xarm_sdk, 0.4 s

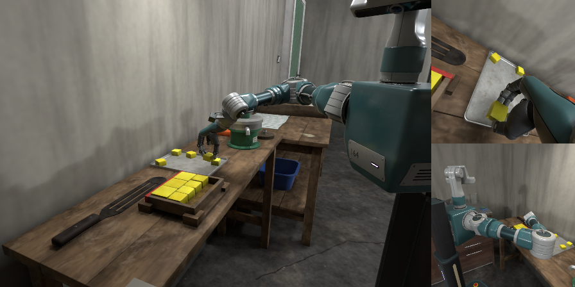R 451 -394 77, 1 0 -100, 76 -65 1, 32, tips 15 18 125, 23 65 125, 6 65 125, -10 41 61, -22 40 55. Base. Camera 479 551 418, -6 -95 -30, -100 6 0
arm.set_servo_cartesian([450.9, -393.8, 77.5, 179.5, -0.5, 49.1])
arm.set_gripper_position(281)
arm.move_thumb(14.8, 18.4, 124.7)
arm.move_index(23.3, 65.0, 125.1)
arm.move_middle(6.4, 65.3, 124.9)
arm.move_ring(-9.6, 41.1, 60.6)
arm.move_little(-21.8, 40.3, 55.1)
base.move(0.0, 0.0, 0.0)

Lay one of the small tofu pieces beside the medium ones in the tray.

arm.set_servo_cartesian([473.0, -300.1, 93.5, 179.6, -0.1, 23.2])
arm.set_gripper_position(150)
arm.move_thumb(15.3, 23.1, 124.3)
arm.move_index(23.6, 63.2, 124.8)
arm.move_middle(6.3, 63.7, 124.4)
arm.move_ring(-9.7, 41.2, 60.5)
arm.move_little(-21.5, 40.3, 55.1)
